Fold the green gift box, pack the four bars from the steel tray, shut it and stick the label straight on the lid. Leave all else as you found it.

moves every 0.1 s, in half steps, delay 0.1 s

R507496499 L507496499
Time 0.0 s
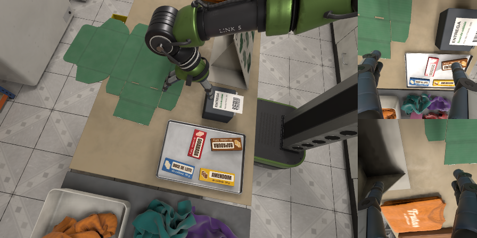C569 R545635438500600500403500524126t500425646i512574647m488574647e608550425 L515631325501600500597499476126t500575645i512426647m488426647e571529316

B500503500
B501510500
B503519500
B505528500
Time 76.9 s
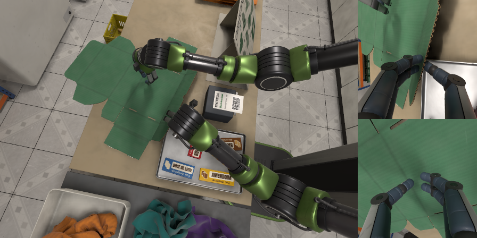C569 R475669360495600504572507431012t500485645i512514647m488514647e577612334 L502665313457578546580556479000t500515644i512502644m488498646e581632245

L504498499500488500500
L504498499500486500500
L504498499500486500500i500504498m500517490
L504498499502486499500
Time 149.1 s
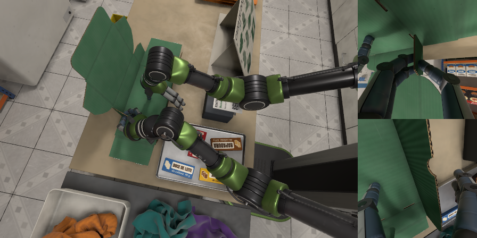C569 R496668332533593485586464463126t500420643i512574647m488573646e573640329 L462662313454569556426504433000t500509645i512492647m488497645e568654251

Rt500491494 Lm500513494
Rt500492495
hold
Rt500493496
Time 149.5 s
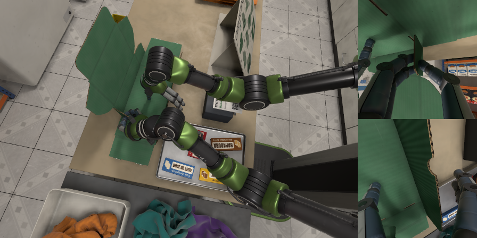C569 R496668332532593485586464463126t500421643i512574647m488573646e573640329 L462663313454570555425503434000t500509645i512492647m488497645e569654251

Rt500493497 L510506496498502494500
Rt500494497 L515510495496502490500
Rt500495497 L517512496495502485500
Rt500495497 L515512495497500487500i500526484m500513494
Rt500496498 L506506495505498493500
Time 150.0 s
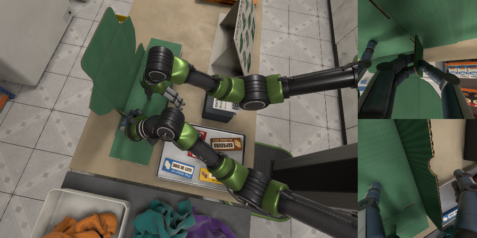C569 R495668332532594485586465463126t500421644i512574647m488573646e573640329 L463663312457571555425505434000t500508645i512492647m488496645e569654251

Rt500496499 L496500493516496500500
Rt500497499 L492494494522494504500
Rt500497499 L488490495526494506500
Rt500498499 L485488497527494503500
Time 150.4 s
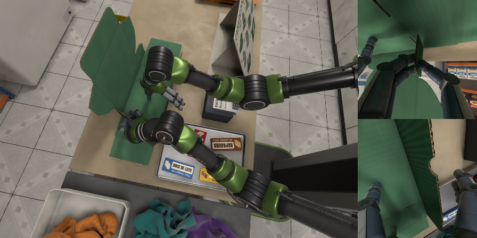C569 R495668332532594485586465463126t500422644i512574647m488573646e573640329 L462663312455567559426510433000t500508645i512493647m488496646e569655249

L480488496527494498500
Rt500499499 L478490496527496495500i500523486m500515492
Rt500499500 L475492495528496492500
L474494494528494492500
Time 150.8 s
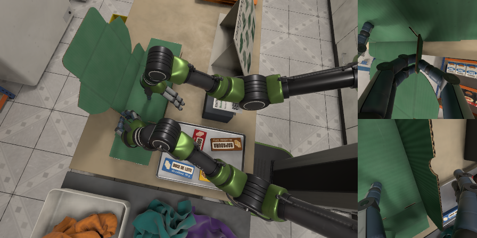C569 R495668332532594485586465463126t500422644i512574647m488573646e573640329 L459661312453557568429522433000t500509645i512494645m488495646e568656247

Rt500500501 L473498497528492492500
L473502497526490491500i500521489m500517491
Rt500501500 L475504498525490492500
Rt500502500 L482504500519494494500
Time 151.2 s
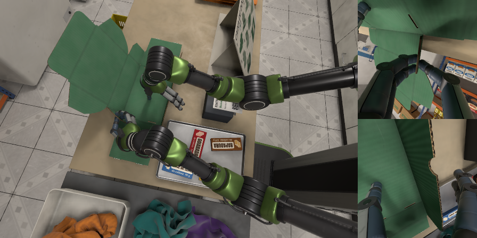C569 R495668332532594485586465463126t500422645i512574647m488573646e573640329 L454660311453547574433536435000t500508645i512495644m488494647e566654245

L490504501
Rt500503501
Li500520490m500519490
Rt500504502
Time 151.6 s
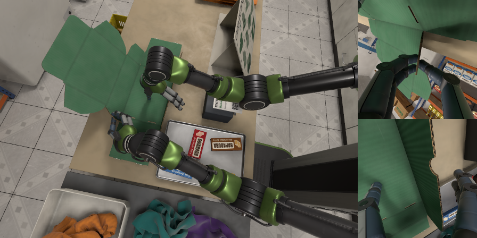C569 R495668333532594485586465463126t500423644i512574647m488573646e573640329 L452661311453543577436543436000t500508645i512495644m488494647e564653245

L498506501t500480489i500515492m500514492
Lt500493497i500505498m500505498
Rt500505502 Lt500501500i500499500m500499500
Rt500505503 Lt500502500i500499500m500498500
Rt500506503 Lt500503500i500498500m500497500
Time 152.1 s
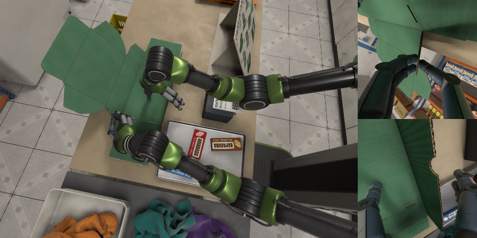C569 R495668333532594485586465463126t500423644i512574647m488573646e573640329 L451661311452542577436543436000t500510645i512493645m488492648e564653244

Lt500504500i500497500m500496500
Lt500513500i500486501m500486499
Lt500521499i500482501m500482499
Rt500506502 Lt500516499i500485501
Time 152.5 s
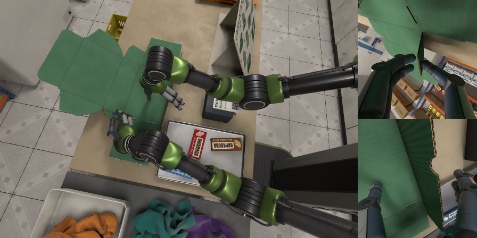C569 R495668333532594485586465463126t500424645i512574647m488573646e573640329 L451661311452542577436543436018t500519645i512485645m488484647e564653244

Lt500507500
Rt500507503 Lt500500501i500496501m500497500
hold
hold
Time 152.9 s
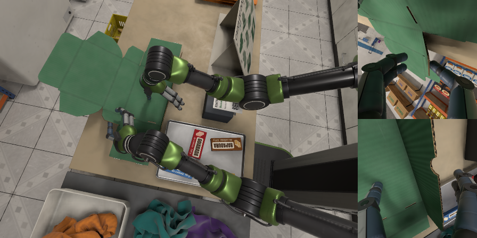C569 R495668333532594485586465463126t500424645i512574647m488573646e573640329 L451661311452542577436543436040t500531645i512473646m488473647e565653244

hold
Rt500508503
hold
L500500503
hold
Rt500508503 L500500503
L500502503
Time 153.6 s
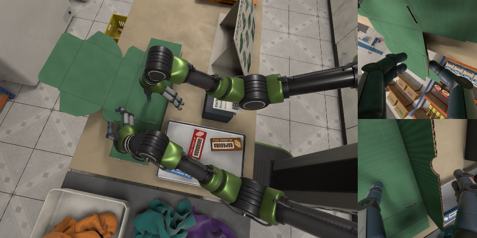C569 R495668333532594485586465463126t500424645i512574647m488573646e573640329 L451661311452542577436543436040t500530646i512473647m488473647e565653244

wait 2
Rt500509504
L498500501502502493500t500508500i500491500m500491500
L496502498507504483500t500517500i500483500m500483500
L495502497512506474500t500520500i500479500m500479500
L493504495514508470500t500513500m500485500
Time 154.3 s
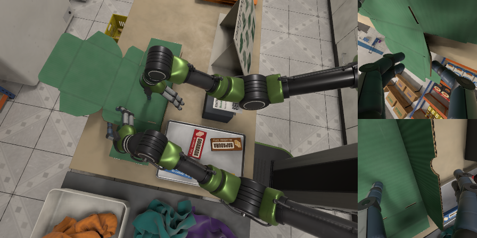C569 R495668333532594485586465463126t500424645i512574647m488573646e573640329 L451661311455543578437547438055t500537646i512465647m488465647e563652244

L493502495515508468500
Rt500510503 L495502494515508468500
L495502494515510468500
L493502492515510468500
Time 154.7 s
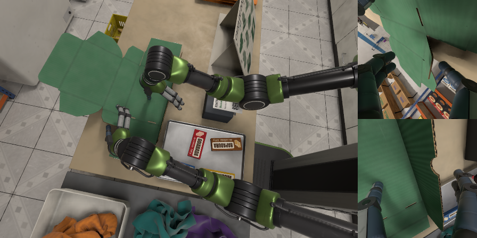C569 R495668333532594485586465463126t500424645i512574647m488573646e573640329 L450662310467543584445564446082t500550646i512451647m488451647e557647243

L489504499519504473500
Rt500510504 L482508510524494479500
L476512521529484485500
L475514527531480487500
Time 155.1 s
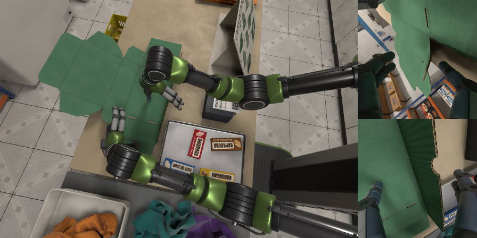C569 R495668333532594485586465463126t500425645i512574647m488573646e573640329 L448663310476537590456578456083t500550646i512451647m488451647e551641241

L478514530528482489500
L485510534519490494500
L489506539511496498500
L491502542507498499500
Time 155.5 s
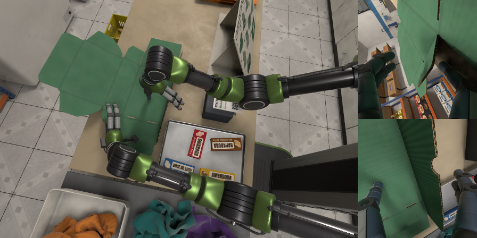C569 R495668333532594485586465463126t500424645i512574647m488573646e573640329 L444665315468523592466587466083t500550646i512451647m488451647e550638242

Rt500510505 L497502542
L501502541503500500500
L504502539503502500500
L504502539
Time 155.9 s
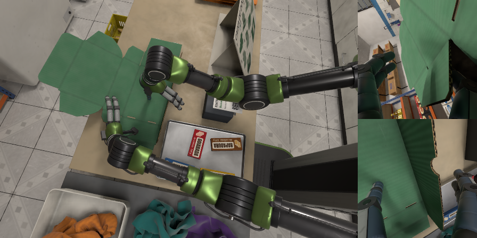C569 R495668333532594485586465463126t500424646i512574647m488573646e573640329 L443665323468520593466589469083t500550646i512451647m488451647e548633246

Rt500511504 L504500529501502502500
L503502519
Rt500511503 L501500507
hold
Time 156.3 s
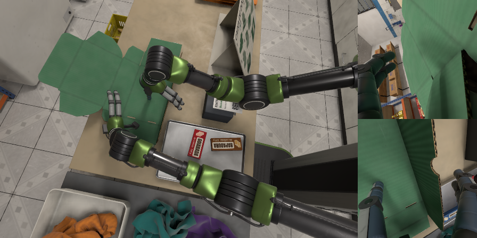C569 R495668333531594485586465463126t500425646i512574647m488573646e573640329 L444665328469519593465589471083t500550646i512451647m488451647e547630249

hold
hold
hold
L503500500
hold
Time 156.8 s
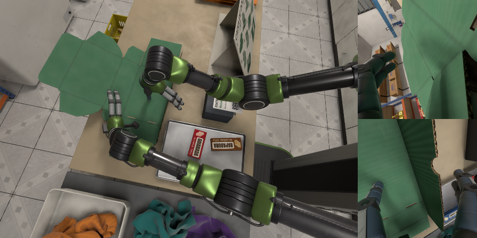C569 R495668333531594485586465463126t500425645i512574647m488573646e573640329 L444665328469519593465589471083t500550646i512451647m488451647e547630249

L503500500
hold
hold
L507496499498506507500
L513494500496510514500
